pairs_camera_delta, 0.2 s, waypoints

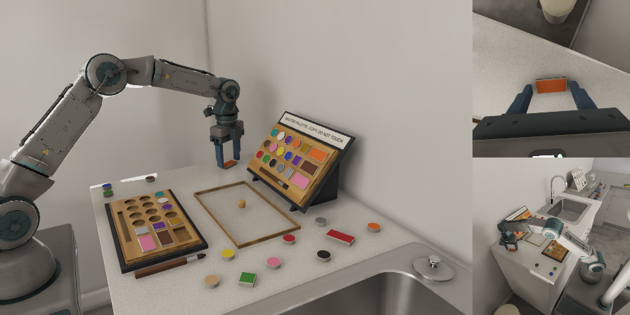R -24 7 1149, 4 93 37, 65 -30 70, 67. Base. Camera 447, -4 -93 -36

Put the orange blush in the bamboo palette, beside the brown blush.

position x=+0 y=+4 z=+2 | base forward=+0 left=+0 turn_left=+0.0
